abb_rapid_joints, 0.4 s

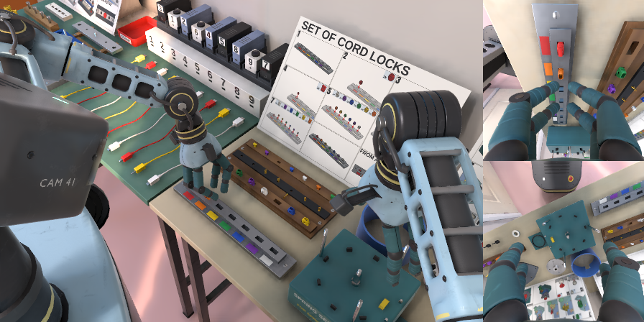R joints 89 1 -73 72 -96 106 160, 471 56 249, 0 0 -100, 0 100 0, 112, tips 19 -66 131, 19 66 131, -19 66 131, -19 -66 131. L joints 51 105 -80 121 -77 50 29, 328 383 62, 13 -32 -94, 93 38 0, 11, tips 18 14 131, 19 -14 131, -19 -13 131, -19 13 131. Torso joints 680. Base. Camera 158 -196 791, 26 63 -73, 92 -40 -2
T_ROB_R: MoveAbsJ [88.9,0.9,-73.2,72.4,-96.3,105.6,160.5], vmax, fine, tool0;
T_ROB_R: g_MoveTo 111.7;
T_ROB_R: Set_thumb [18.6,-65.8,131.2];
T_ROB_R: Set_index [18.6,65.7,131.2];
T_ROB_R: Set_middle [-18.6,65.7,131.2];
T_ROB_R: Set_ring [-18.6,-65.7,131.2];
T_ROB_L: MoveAbsJ [50.9,105.2,-79.9,121.1,-76.8,49.6,29.2], vmax, fine, tool0;
T_ROB_L: g_MoveTo 11.2;
T_ROB_L: Set_thumb [18.3,13.9,130.8];
T_ROB_L: Set_index [18.6,-13.6,131.2];
T_ROB_L: Set_middle [-18.6,-13.3,130.8];
T_ROB_L: Set_ring [-18.6,13.1,130.6];
Set_torso [680.0];
Set_base [0.0,0.0,0.0];

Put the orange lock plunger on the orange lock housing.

T_ROB_L: MoveAbsJ [52.8,88.7,-73.0,110.1,-81.5,58.2,37.4], vmax, fine, tool0;
T_ROB_L: g_MoveTo 11.6;
T_ROB_L: Set_thumb [18.3,13.9,130.7];
T_ROB_L: Set_index [18.6,-13.4,131.2];
T_ROB_L: Set_middle [-18.6,-12.8,130.7];
T_ROB_L: Set_ring [-18.6,13.3,130.5];
Set_base [-0.1,0.0,0.0];
